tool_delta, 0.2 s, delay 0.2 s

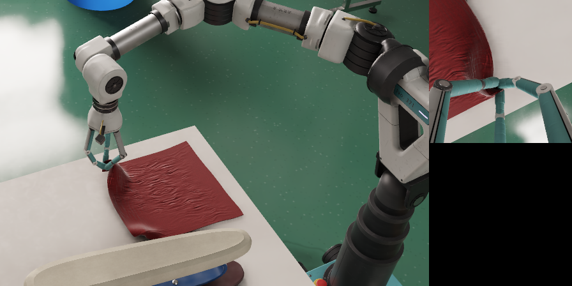R -129 1286 1229, 0 100 0, -85 0 52, 0, tips 0 -8 197, 0 -1 199, -10 5 198. Base. Camera 1336, 8 69 72, 99 -12 0

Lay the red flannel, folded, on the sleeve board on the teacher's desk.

R428460463496508500513t500513495i479488489m519490492 B500500500
